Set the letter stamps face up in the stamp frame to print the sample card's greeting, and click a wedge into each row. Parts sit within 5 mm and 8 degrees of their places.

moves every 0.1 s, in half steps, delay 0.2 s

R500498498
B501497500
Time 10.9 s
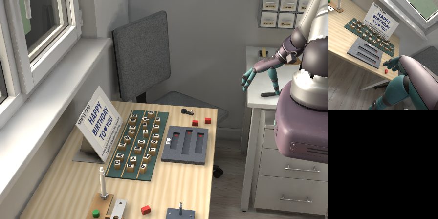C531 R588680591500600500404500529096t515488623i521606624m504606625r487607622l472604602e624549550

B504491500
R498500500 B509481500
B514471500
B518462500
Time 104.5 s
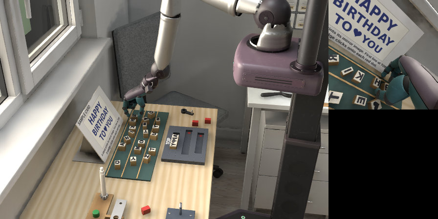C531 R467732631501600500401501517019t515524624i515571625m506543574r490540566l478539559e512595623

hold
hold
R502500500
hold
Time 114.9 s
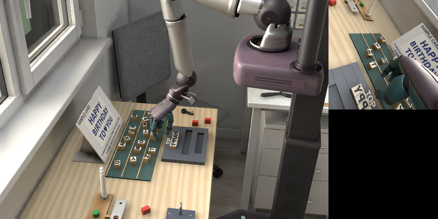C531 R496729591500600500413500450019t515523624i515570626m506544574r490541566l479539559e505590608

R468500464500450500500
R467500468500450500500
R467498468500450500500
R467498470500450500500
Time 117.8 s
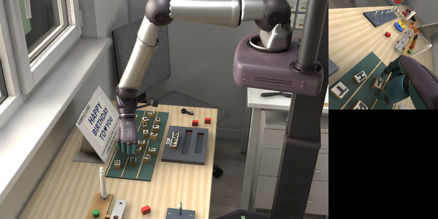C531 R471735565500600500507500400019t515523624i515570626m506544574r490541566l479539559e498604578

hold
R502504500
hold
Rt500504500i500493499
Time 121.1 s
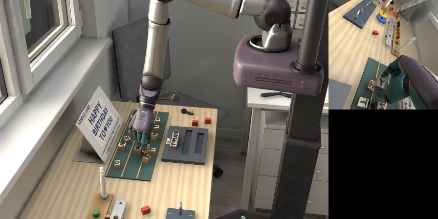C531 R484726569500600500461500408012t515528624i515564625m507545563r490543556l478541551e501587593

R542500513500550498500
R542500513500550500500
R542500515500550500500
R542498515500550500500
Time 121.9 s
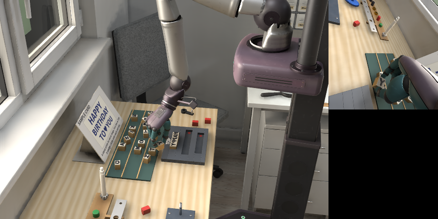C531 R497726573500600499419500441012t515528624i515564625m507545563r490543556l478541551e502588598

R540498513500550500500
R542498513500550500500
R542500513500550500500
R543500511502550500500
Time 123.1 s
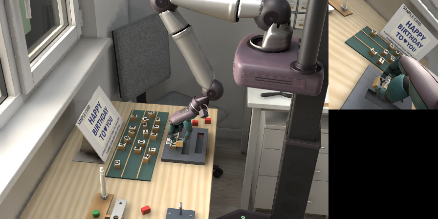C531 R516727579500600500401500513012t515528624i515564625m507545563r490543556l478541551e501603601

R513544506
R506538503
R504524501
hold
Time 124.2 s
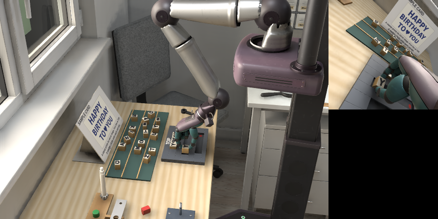C531 R520735580500600500401500515012t515528624i515564625m507545563r490543556l478541551e502613601

R502508500
R500508498
R501510496
R501510496
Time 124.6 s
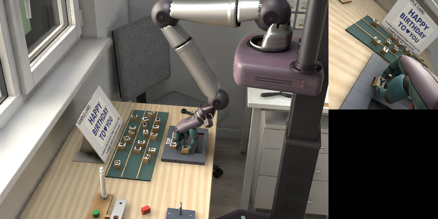C531 R520736580500600500401500515012t515528624i515564625m507545563r490543556l478541551e502614601

R501508496
R501506496
hold
hold
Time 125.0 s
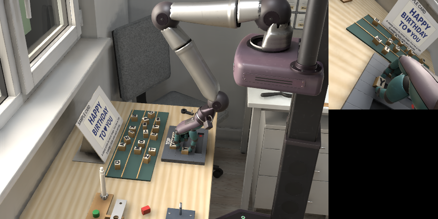C531 R520738579500600500401500515012t515528624i515564625m507545563r490543556l478541551e502616601

hold
Rt501510497i502490497
Rt500504499i500497499
Rt500499500i500501500
Rt500497500i500503500
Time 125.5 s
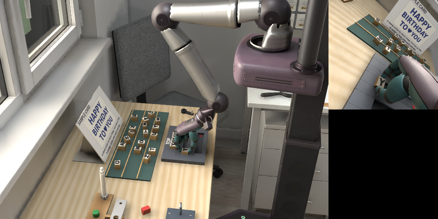C531 R520738579500600500401500515012t515528624i515564625m507545563r490543556l478541551e502616601

Rt500497500i500503500
hold
Ri500502500m500499502r500499502l500499502
Rm500499506r500499504l500499503
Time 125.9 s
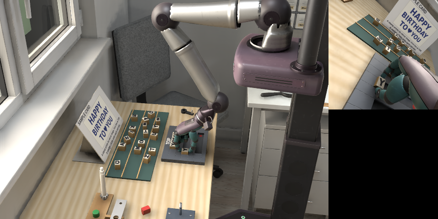C531 R520738579500600500401500515017t515525624i515567625m507545563r490543556l478541551e502616601

Ri500502500m500498507
Rm500499507r500499506l501499505
Rm499500505
Rr500499505l500500503
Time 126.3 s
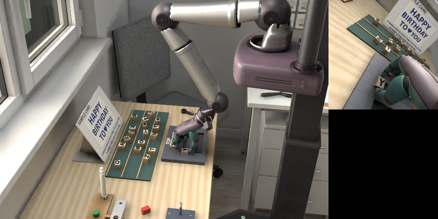C531 R520738579500600500401500515017t515524624i515569625m507543569r490541560l478540554e502616601

Rm500500502r500500502l500500502
R502498500m500500502r500500502l500500502
R502490500
R502480500m500501501
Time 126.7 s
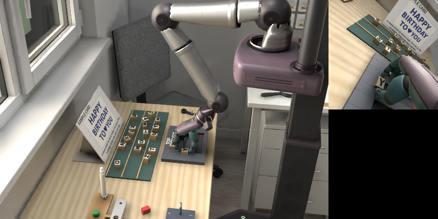C531 R520738579500600500401500515018t515524624i515570625m506543573r490540565l478540558e502616601

R502466500
R498456502
R481452505
R458456507
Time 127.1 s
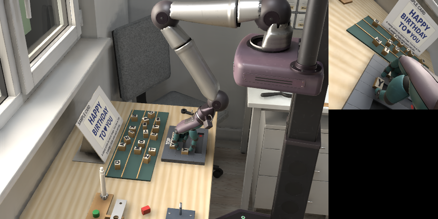C531 R520735579500600500401500515018t515524624i515570625m506544574r490540566l479540559e502612601

R434470509
R413484511
R396494513
R386496515500498502500
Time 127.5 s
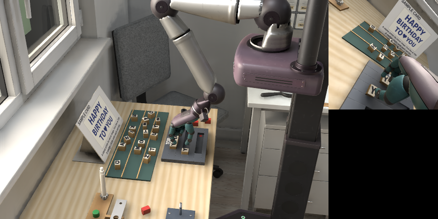C531 R513729580500600500401500515018t515524624i515570625m506544574r490540566l479540559e501601601

R384496516
R383494518
R383496518
R383496518
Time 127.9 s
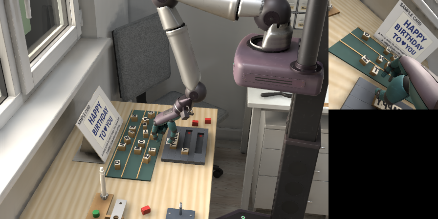C531 R495729582500600500401500515018t515524624i515570625m506544574r490540566l479540559e502594600

R385496519500498500500e502482498
R389494517
R397496519
R410500517
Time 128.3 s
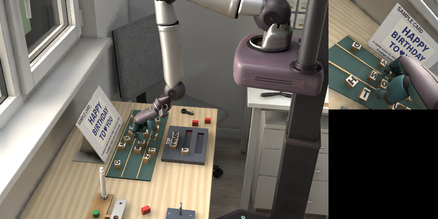C531 R476729585500600500401500514018t515524624i515570625m506544574r490540566l479540559e502590599

R429510514
R447518511
R468524507
R485524504
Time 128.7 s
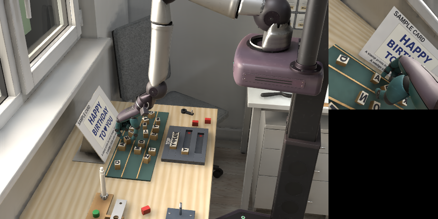C531 R462730587500600500401500514018t515524624i515570625m506544574r490541566l479540559e501592598

R498518502
hold
hold
R502500500
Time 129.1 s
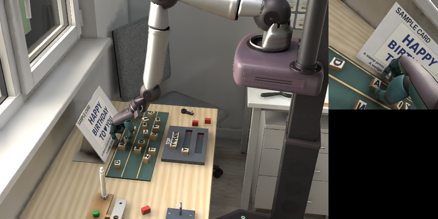C531 R459733587500600500401500514018t515524624i515570625m506544574r490541566l479540559e501595597

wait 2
R502506500
R502512500
R502518500
R502518502
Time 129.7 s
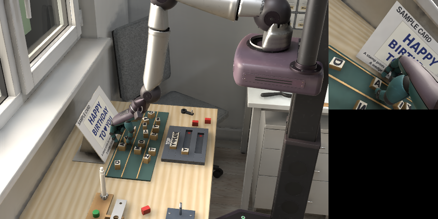C531 R459734587500600500401500514018t515524624i515570625m506544574r490541566l479540559e501596597

R502518500
R502518500
R502512500
hold
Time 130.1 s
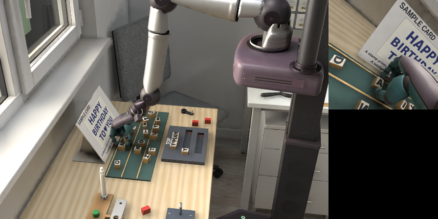C531 R459737587500600500401500514018t515524624i515570625m506544574r490541566l479540559e501599597

hold
Rt500504500i500497500
hold
Ri500496500
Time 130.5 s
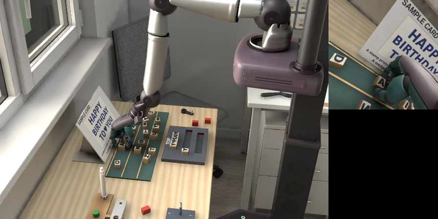C531 R459738587500600500401500514017t515525624i515570625m506544574r490541566l479540559e501600597

Rt500503500i500496500
Rt500503500
Rt500501500i500499500
Rt501506499i501494499m500500499r500500499l500500499
Rt501511497i502489497m500500497r500500497l500500497
Rt501513496i502487496l501500497
Rt501514496i502486496m500500497r500500497
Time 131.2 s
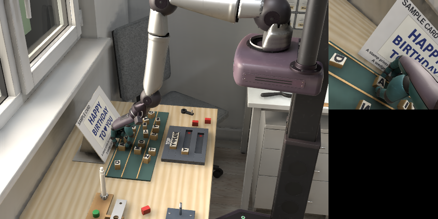C531 R459738587500600500401500514012t515529624i516566625m506544574r490541565l478540559e501600597

Rm500500497r500500497l501501498
Rm500500497l500500498
Rm500500497r500500497l500500498
Ri501487496m500500497r500500497l500500498
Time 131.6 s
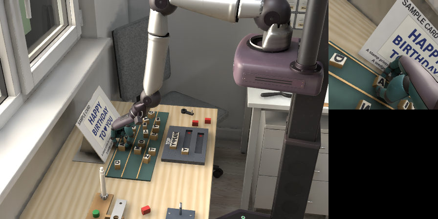C531 R459738587500600500401500514010t515529624i516565625m507544570r490540561l479540556e501600597

hold
Rm500500497r500501497l500501498
R502490500
R502482500
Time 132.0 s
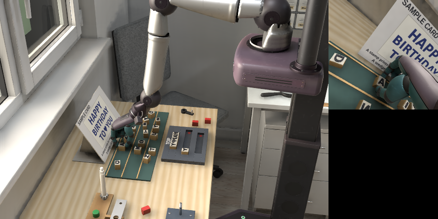C531 R459738587500600500401500514010t515529624i515565625m507544565r490541558l479541553e501600597

R502468500m500501498r499501499l500501499
R502456502
R508444501
R522438502r500502499
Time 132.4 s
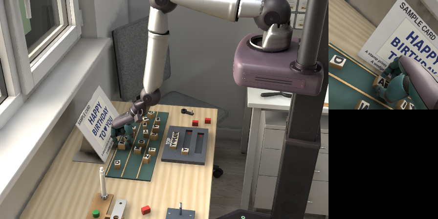C531 R459734587500600500401500514011t515529624i515565625m507545563r490542556l478542551e501597597

R549450500
R576468497
R598486495
R611494495
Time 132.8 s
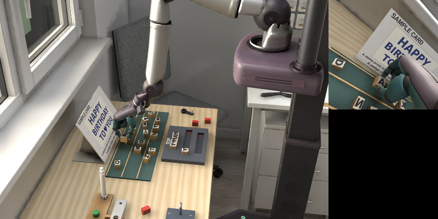C531 R465727587500600500401500514011t515529624i515565625m507545563r490543556l478542551e502588598

R619496494
R623496495
R623496495500502500500
R622498497e503526527
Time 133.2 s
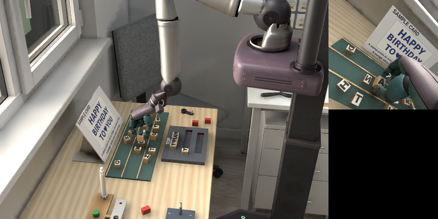C531 R482726586500600500401500514011t515529624i515565625m507545563r490543556l478542551e503588601

R620498496
R620498496
R616498498
R610500497
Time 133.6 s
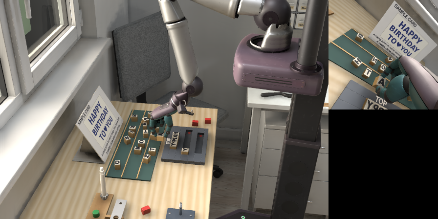C531 R501726586500600500401500515011t515529624i515565625m507545563r490543556l478542551e504593605

R598512497
R584524496
R557538498
R533546500
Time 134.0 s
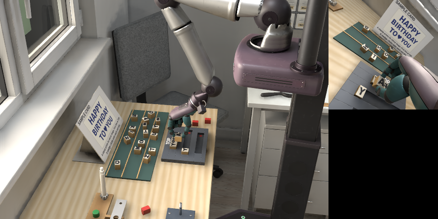C531 R517727585500600500401500515011t515529624i515565625m507545563r490543556l478542551e504602608

R514544500
R506536501
hold
R502510500
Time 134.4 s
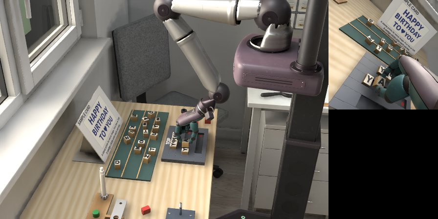C531 R521734585500600500401500515011t515529624i515565625m507545563r490543556l478542551e504611608

hold
hold
hold
R502502500
R504504501
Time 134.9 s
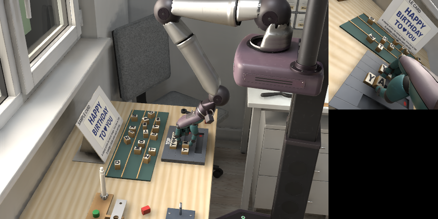C531 R521735585500600500401500515011t515529624i515565625m507545563r490543556l478542551e504612608

R504504499
R504504499
R502504500
R502504500
